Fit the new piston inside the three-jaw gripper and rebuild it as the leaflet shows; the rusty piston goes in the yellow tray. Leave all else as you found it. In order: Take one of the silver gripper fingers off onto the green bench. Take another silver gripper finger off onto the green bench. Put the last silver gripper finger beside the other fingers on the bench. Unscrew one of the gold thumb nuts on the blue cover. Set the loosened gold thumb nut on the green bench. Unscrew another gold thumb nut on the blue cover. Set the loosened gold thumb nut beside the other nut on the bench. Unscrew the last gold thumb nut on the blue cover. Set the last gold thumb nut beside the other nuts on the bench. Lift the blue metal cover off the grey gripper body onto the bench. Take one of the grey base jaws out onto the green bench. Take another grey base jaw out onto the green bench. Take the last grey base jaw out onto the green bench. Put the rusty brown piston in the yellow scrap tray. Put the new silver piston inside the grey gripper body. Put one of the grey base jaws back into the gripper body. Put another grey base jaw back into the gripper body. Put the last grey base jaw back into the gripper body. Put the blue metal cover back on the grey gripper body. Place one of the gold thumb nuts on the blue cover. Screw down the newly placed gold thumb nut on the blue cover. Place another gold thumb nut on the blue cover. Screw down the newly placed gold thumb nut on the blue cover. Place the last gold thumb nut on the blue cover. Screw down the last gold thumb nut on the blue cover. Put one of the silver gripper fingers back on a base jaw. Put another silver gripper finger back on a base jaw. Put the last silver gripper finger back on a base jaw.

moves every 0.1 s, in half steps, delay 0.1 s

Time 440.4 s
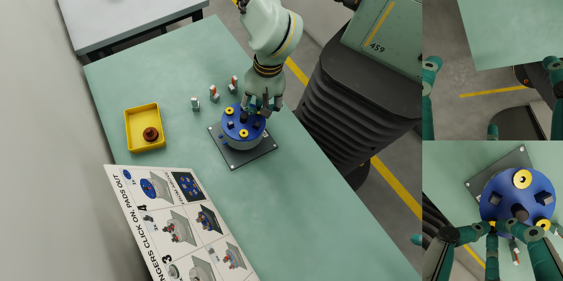C565 R525638338500600500430500572009t500488645i512505646m489506646e498562401 L599619242500600500427500568142t500582647i571459647m429459647e667570252

R502506501498658499500
R499506502498658499500e494512498
R499506502498658499500
R499506502500658500500
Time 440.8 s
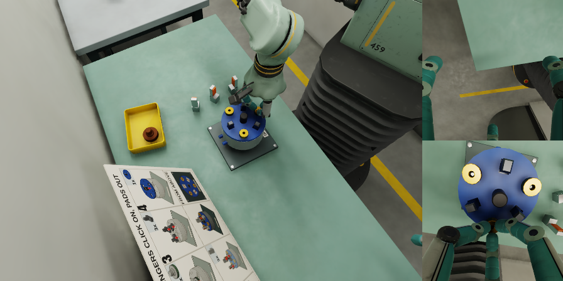C565 R525638338500600500496500600009t500488645i512505646m489506646e498563401 L599619242500600500427500568142t500582647i571459647m429459647e667570252

R499506502500658500500
R497506501500658500500e495512496
R497506501500658500500
R497506501500658500500
